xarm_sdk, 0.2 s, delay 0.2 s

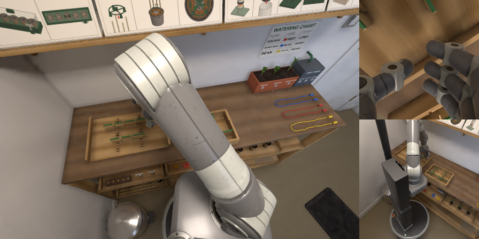R 475 333 115, 11 -5 -99, 93 -34 12, 14, tips 0 -20 176, 30 17 178, 0 17 178, -30 17 178. Base. Head 5 58. Camera 9 163 885, 53 5 -85, 9 -100 0
arm.set_servo_cartesian([474.8, 333.5, 114.5, 173.1, 0.4, 69.8])
arm.set_gripper_position(76)
arm.move_thumb(0.0, -19.7, 175.9)
arm.move_index(30.3, 17.0, 177.6)
arm.move_middle(0.0, 17.1, 178.0)
arm.move_ring(-30.3, 17.3, 178.2)
base.move(0.0, 0.0, 0.0)
head.move(5.0, 58.0)

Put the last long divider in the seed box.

arm.set_servo_cartesian([477.9, 391.6, 115.4, 173.3, 0.1, 84.9])
arm.set_gripper_position(79)
arm.move_thumb(0.0, -19.5, 175.2)
arm.move_index(30.3, 16.7, 177.0)
arm.move_middle(0.0, 17.8, 177.4)
arm.move_ring(-30.3, 18.0, 177.6)
head.move(5.2, 58.0)
